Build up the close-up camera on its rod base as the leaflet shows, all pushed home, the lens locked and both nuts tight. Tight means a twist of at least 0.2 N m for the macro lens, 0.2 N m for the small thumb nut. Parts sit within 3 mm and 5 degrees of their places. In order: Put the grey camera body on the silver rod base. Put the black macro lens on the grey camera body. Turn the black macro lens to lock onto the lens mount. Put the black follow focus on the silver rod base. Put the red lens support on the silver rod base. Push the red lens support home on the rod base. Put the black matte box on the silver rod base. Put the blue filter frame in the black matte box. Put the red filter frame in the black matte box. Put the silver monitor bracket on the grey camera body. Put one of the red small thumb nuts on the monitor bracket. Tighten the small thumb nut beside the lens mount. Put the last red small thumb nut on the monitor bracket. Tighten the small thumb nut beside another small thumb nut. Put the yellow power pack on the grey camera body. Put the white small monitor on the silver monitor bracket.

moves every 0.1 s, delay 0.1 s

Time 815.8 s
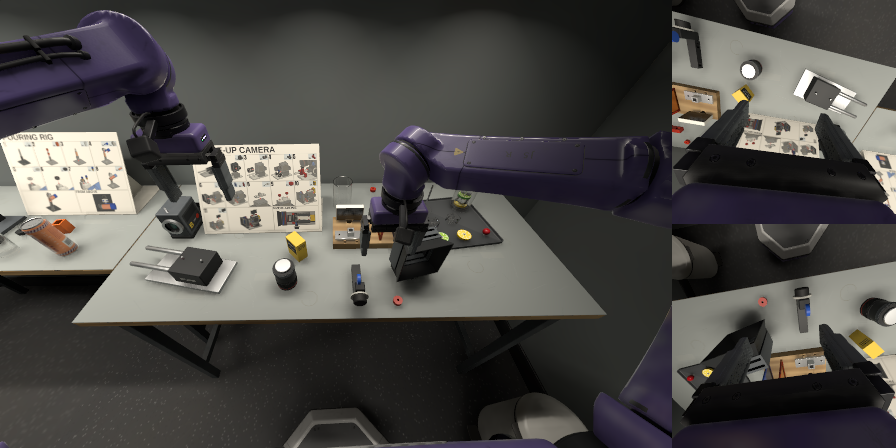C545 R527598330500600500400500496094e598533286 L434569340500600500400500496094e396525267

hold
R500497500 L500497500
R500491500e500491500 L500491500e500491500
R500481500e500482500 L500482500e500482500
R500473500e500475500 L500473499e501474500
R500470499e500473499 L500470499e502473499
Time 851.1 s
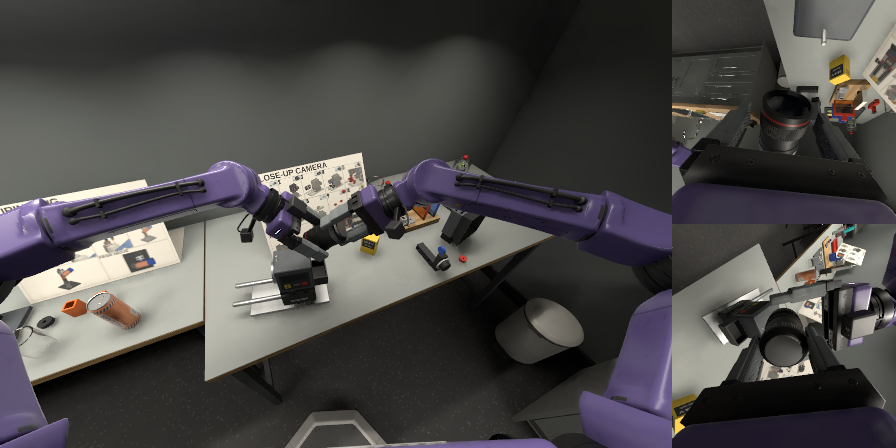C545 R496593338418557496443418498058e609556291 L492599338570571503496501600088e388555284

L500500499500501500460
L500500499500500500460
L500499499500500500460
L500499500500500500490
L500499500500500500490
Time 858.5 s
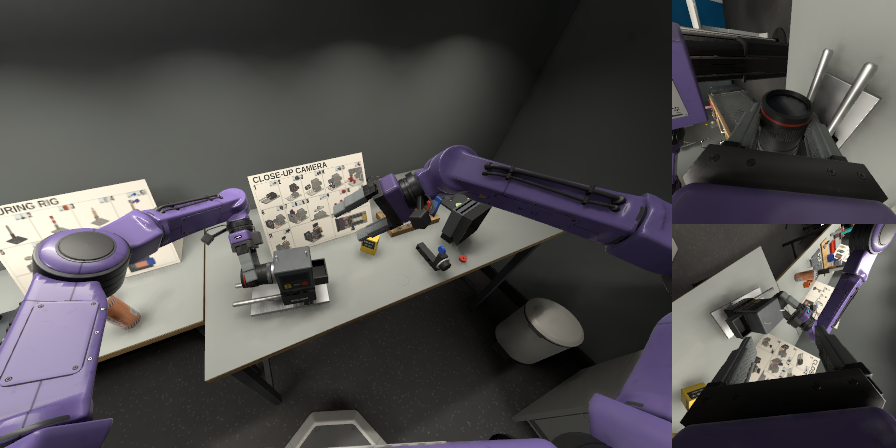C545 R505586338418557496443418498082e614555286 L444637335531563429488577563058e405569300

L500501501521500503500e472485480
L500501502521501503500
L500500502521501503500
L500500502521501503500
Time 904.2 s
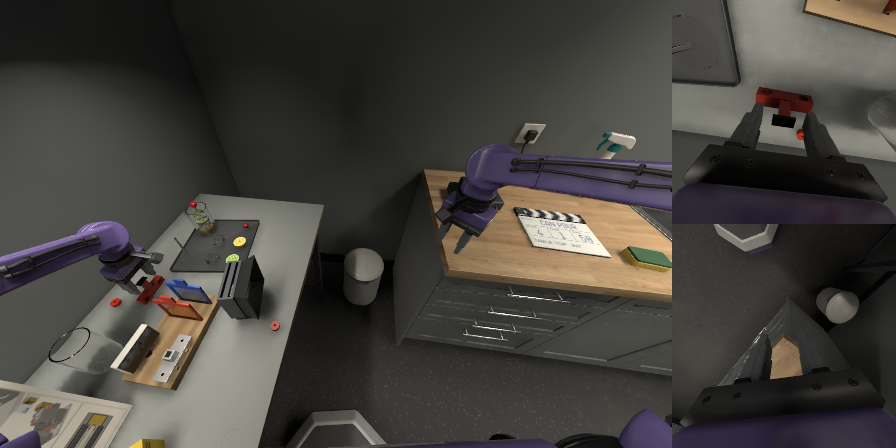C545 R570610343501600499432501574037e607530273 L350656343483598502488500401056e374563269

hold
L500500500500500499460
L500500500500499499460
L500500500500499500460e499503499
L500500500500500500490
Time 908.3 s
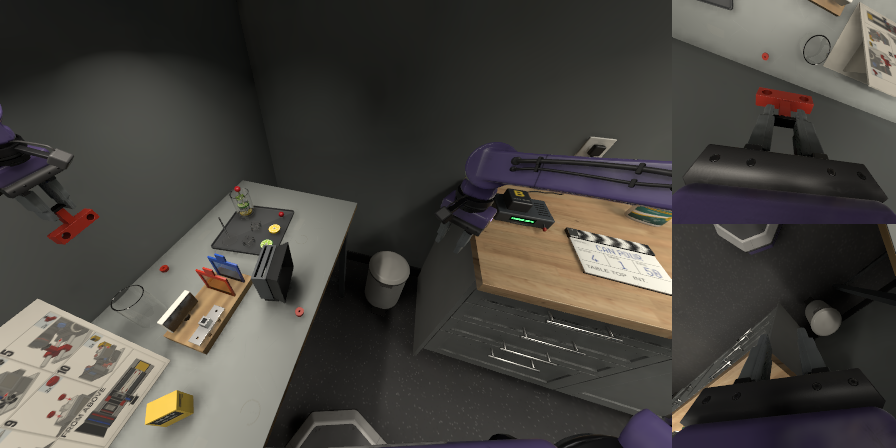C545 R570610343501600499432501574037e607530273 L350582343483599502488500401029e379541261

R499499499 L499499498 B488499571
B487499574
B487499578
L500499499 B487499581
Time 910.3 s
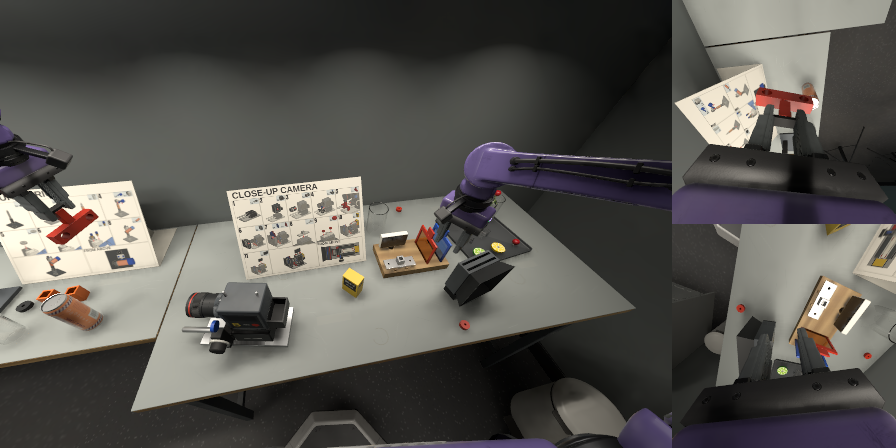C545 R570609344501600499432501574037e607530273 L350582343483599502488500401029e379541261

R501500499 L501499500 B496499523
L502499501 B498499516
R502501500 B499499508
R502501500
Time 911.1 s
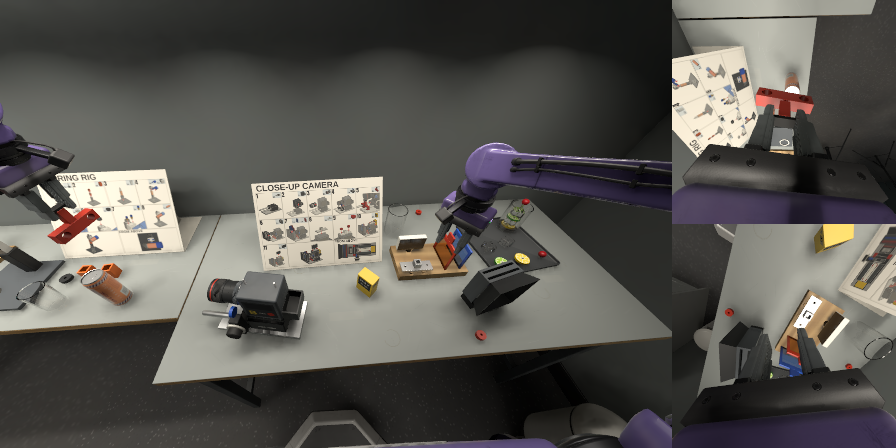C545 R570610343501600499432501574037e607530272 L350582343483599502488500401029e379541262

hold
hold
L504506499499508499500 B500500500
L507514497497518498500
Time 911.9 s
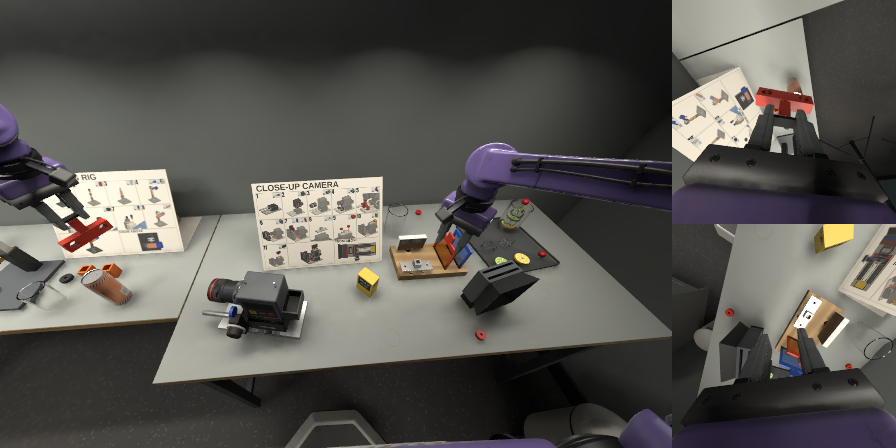C545 R570610343501600499432501574037e607530273 L354590342486599502456496410029e376545259

L520540491495548495500e485529489
L521540491495548495500
L521539491496549495500
L522539492497549495500
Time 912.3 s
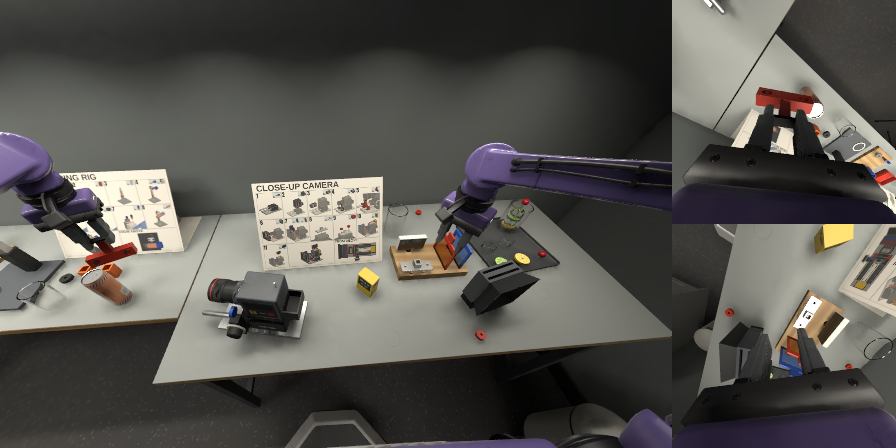C545 R570610343501600499432501574037e607530273 L361605339493600501413494452029e371555255

L522538492498549495500
L523539491499549495500
L523538491500549494500
L524537491501549494500
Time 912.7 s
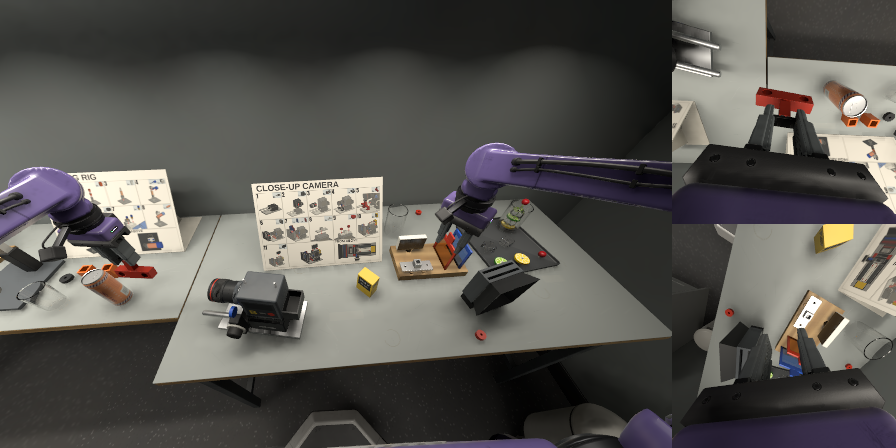C545 R570610343501600499432501574037e607530273 L369619336499600500401499512029e368562252

L525536492501549494500
L527535492502549495500
L529534492503549494500
L531532491504549494500
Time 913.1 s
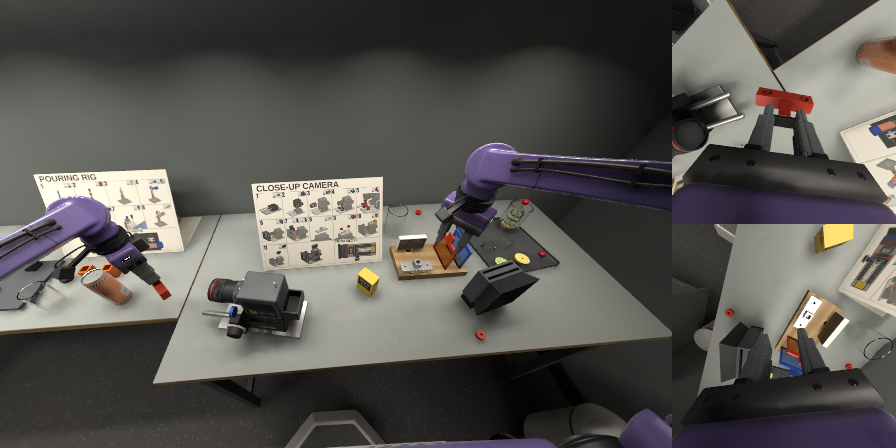C545 R570610343501600499432501574037e607530273 L378633333506600499426505567029e367567251

L533529491505549494500
L535524492505548494500e499508501
L533517494505542494500
L531510495505535495500
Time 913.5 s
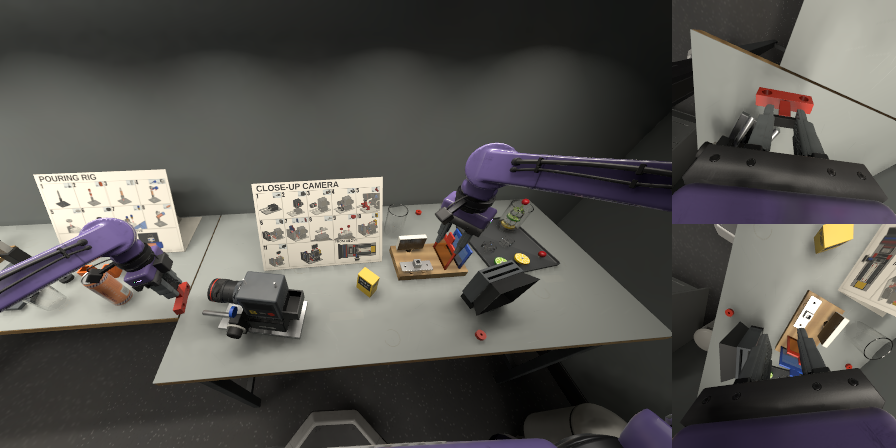C545 R570610343501600499432501574037e607530273 L390644330513599498479504598029e367570251

L526504497504522497500
L521501497
L513500499
hold
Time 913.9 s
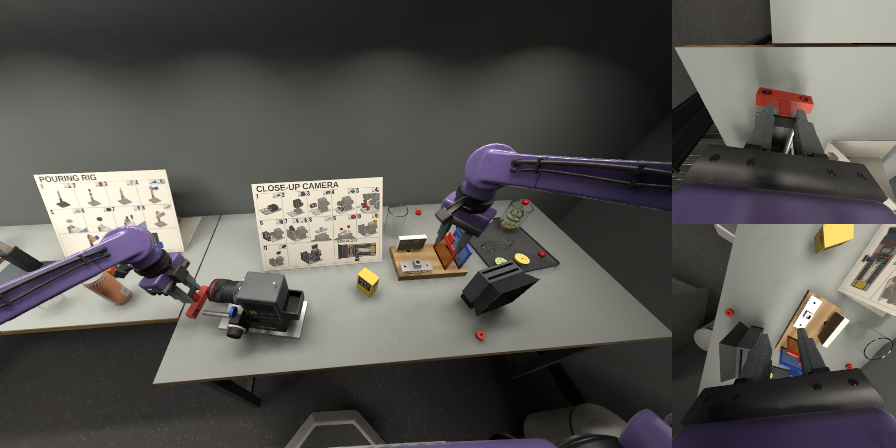C545 R570610343501600499432501574037e607530273 L399647329517599498512500599029e367570252

hold
hold
hold
L502499500
L505499499
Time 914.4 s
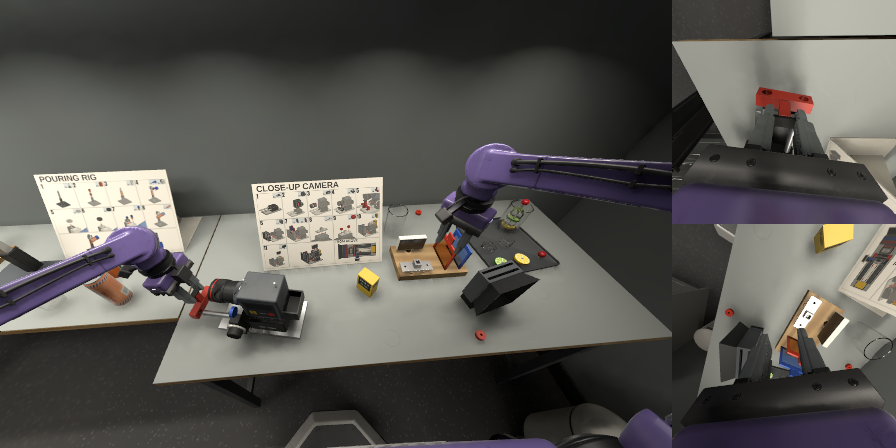C545 R570610343501600499432501574037e607530273 L401647329517599498512500599029e367570253

L507499499
L507499499
L507499499
L507499499
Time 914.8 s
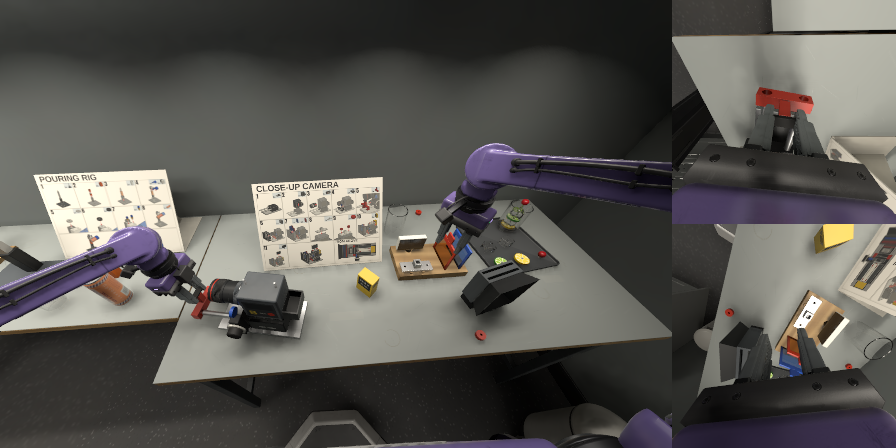C545 R570610343501600499432501574037e607530273 L403647328517599498512500599029e367570253

L507500499
L507500499
L506500499
L506500499
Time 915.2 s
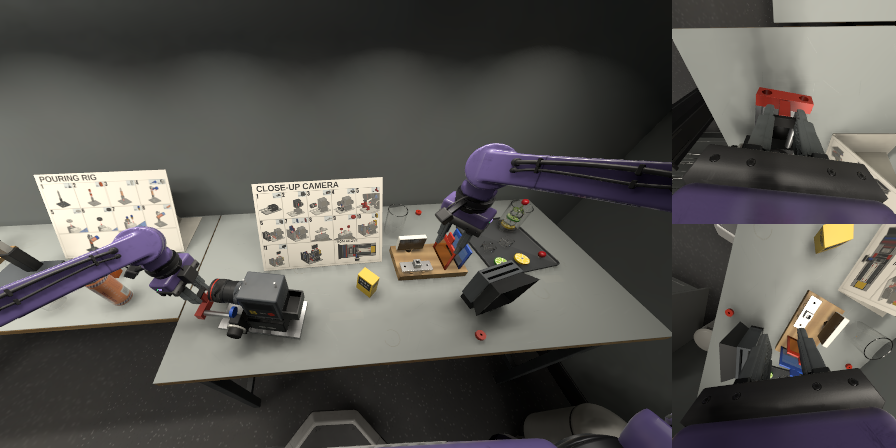C545 R570610343501600499432501574037e607530273 L405647328517599498511500599029e367569254

L506499499
L507499499
L507499499
L507500499
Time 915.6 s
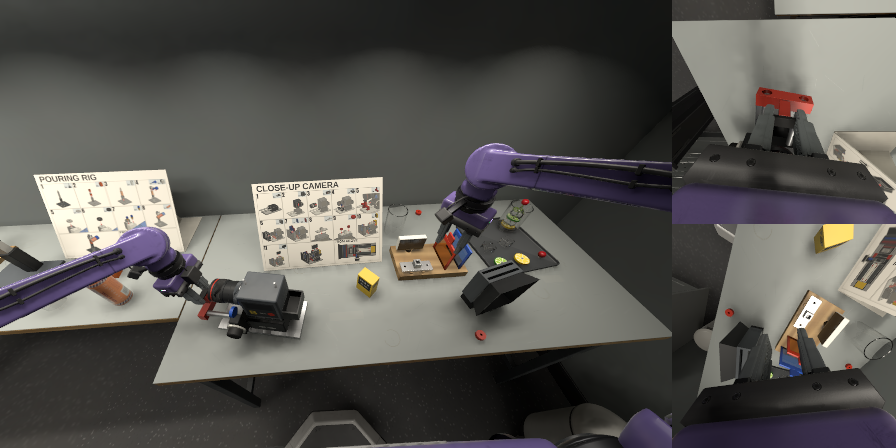C545 R570610343501600499432501574037e607530273 L408647328517599498511500599029e368569254

L507500499
L506500499
L504500500
L502499500
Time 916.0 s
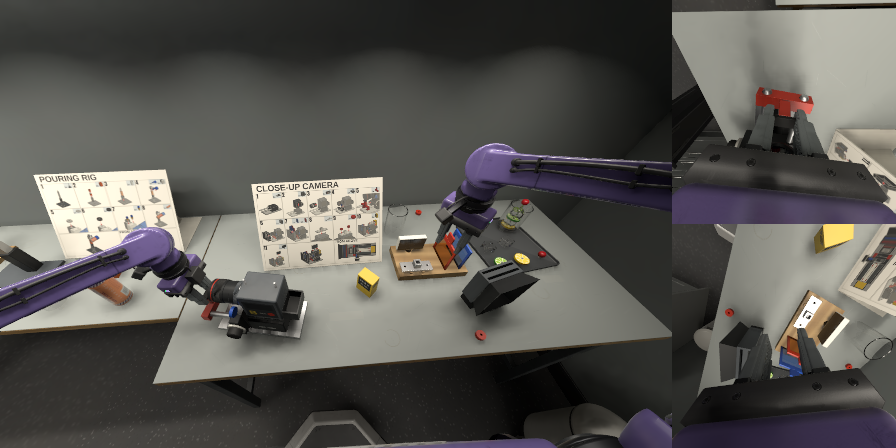C545 R570610343501600499432501574037e607530273 L410647328517599498511500599029e368569255

hold
hold
hold
L500500500500500500516
hold
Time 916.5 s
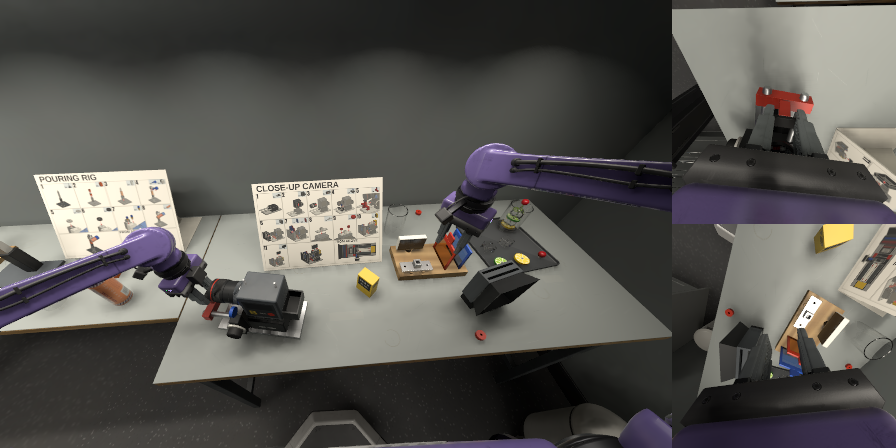C545 R570610343501600499432501574037e607530273 L411647328517599498511500599029e368568255

hold
hold
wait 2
L493500500499500494500
L485501501498500487500
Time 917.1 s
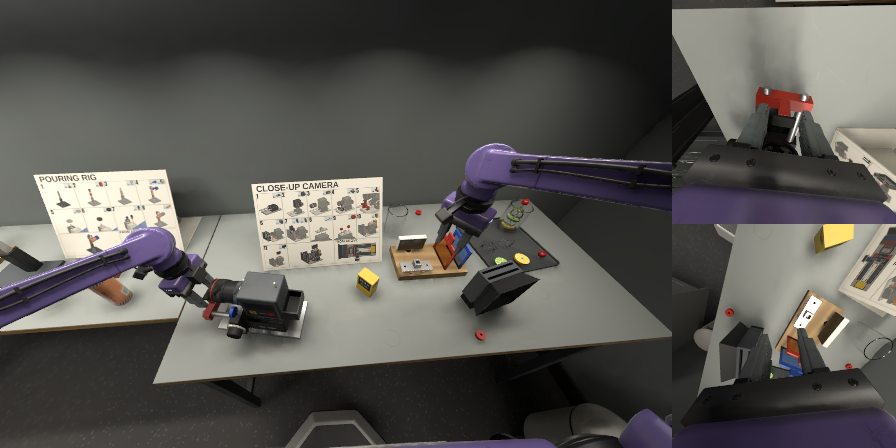C545 R570610343501600499432501574037e607530273 L410647328517599498512500599045e368568256

L477503502497500479500
L475505503497500474483
L479511502497499470500
L486516502497499468471
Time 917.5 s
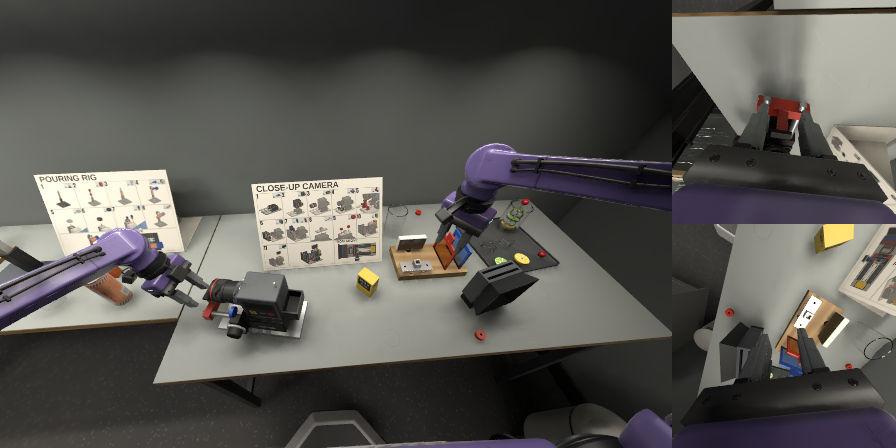C545 R570610343501600499432501574037e607530273 L403648328542590494512501599029e367571253

L495522501497500468500
L502522501497500470500
L508518501498500480500
L511512500500499490500
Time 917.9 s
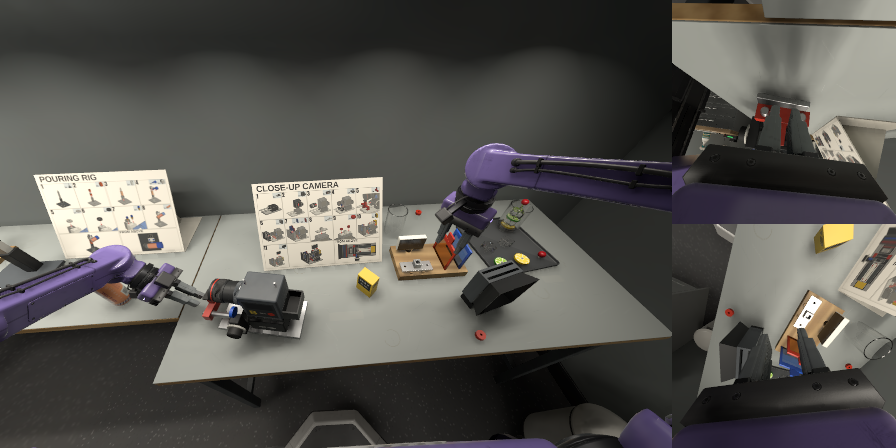C545 R570610343501600499432501574037e607530273 L401656328573568491512501599014e369575260

L514506498
L516502497
L520500497
L523500497
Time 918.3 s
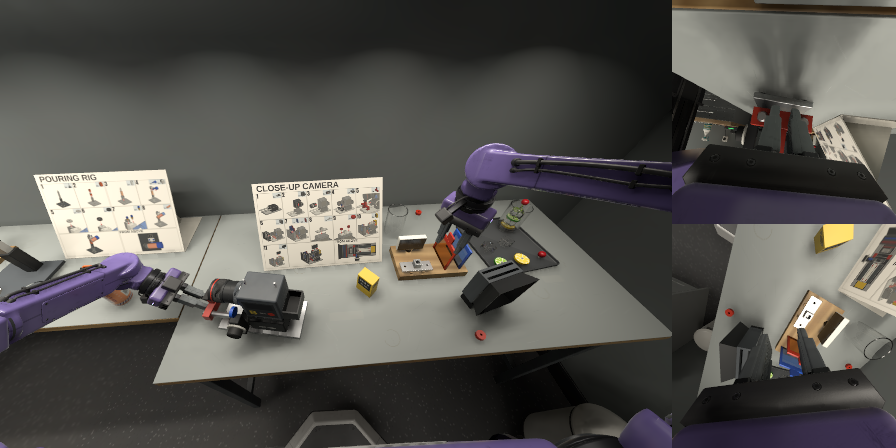C545 R570610343501600499432501574037e607530273 L406658328576564491511500599014e370577263

L528500497
L531499497
L533499496
L531499496
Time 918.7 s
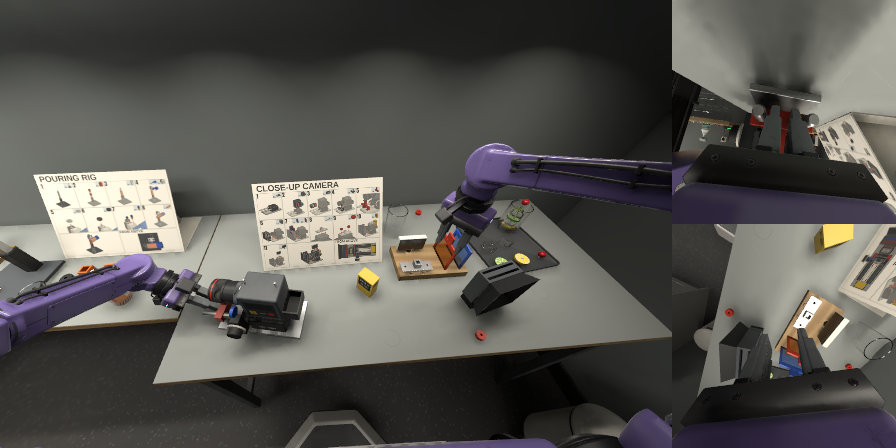C545 R570610343501600499432501574037e607530273 L416658327576564491511500599014e370576262

L526500497
L521500498e499501500
L515500498e500502500
L509500499e500502500
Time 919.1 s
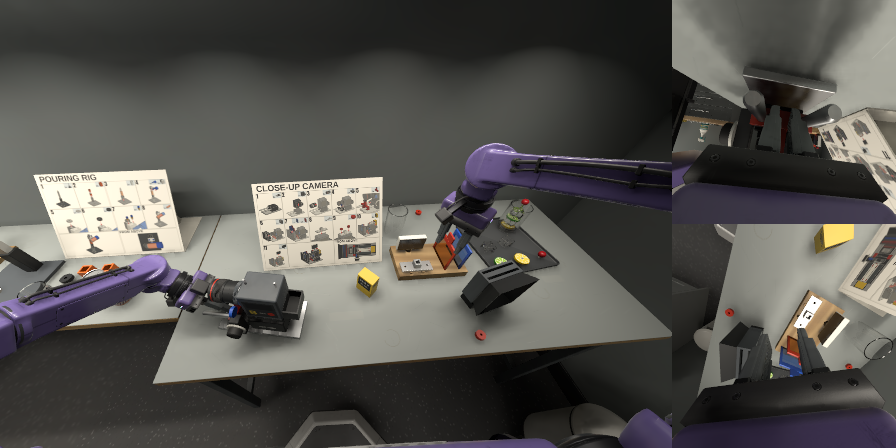C545 R570610343501600499432501574037e607530273 L425658326576564491511500599014e370576262

L505499499
hold
hold
L500500500
hold
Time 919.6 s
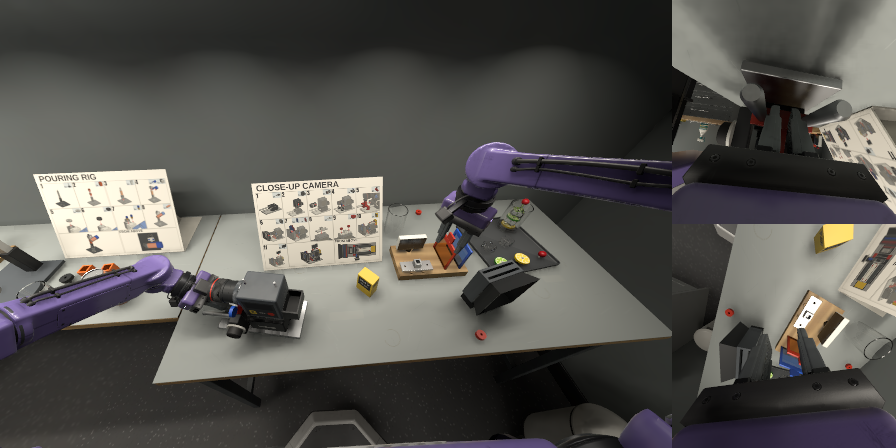C545 R570609343501600499432501574037e607530273 L427657326576564492511500599014e370576262

hold
L501500500
hold
L502500500
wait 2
L494497500
L483494502
L464489504
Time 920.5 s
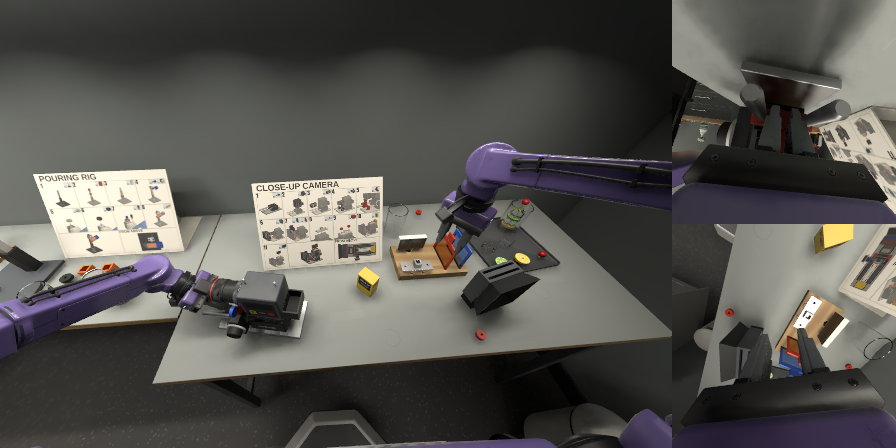C545 R570609343501600499432501574037e607530273 L426657326576564491511500599014e370576262

L451485506
L451477505
L460469504
L476454503
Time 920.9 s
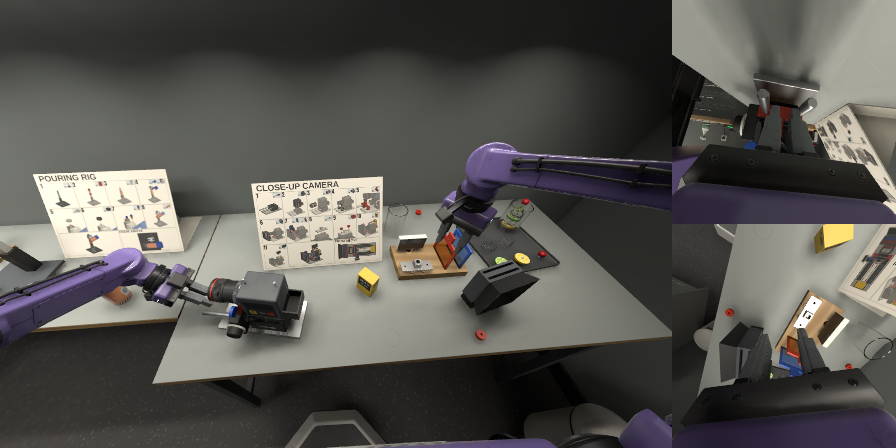C545 R570609343501600499432501574037e607530273 L411651328576564492511500599014e369575259

L488441502
L498432500
L503430499
L507430499
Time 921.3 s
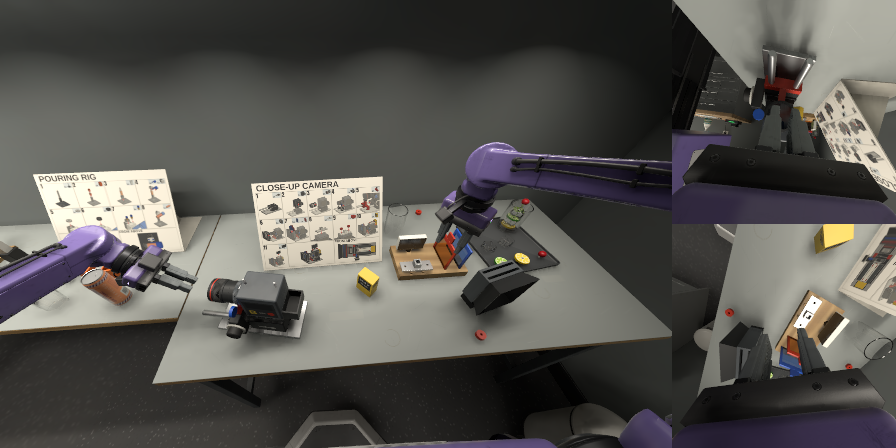C545 R570609343501600499432501574037e607530273 L406630328576564492511499599014e367572253

L509430499
L512431499
L513433498
L513443498
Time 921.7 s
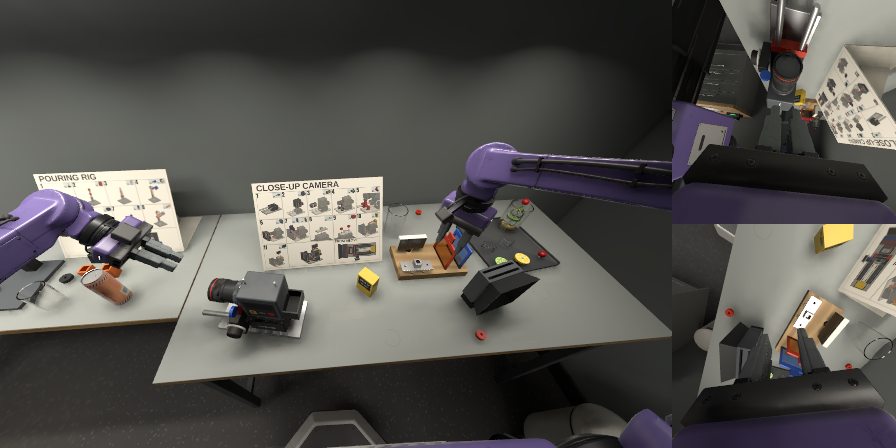C545 R570609343501600499432501574037e607530273 L409605328576564492511499599014e366570248

L511456498
L507475499
hold
hold
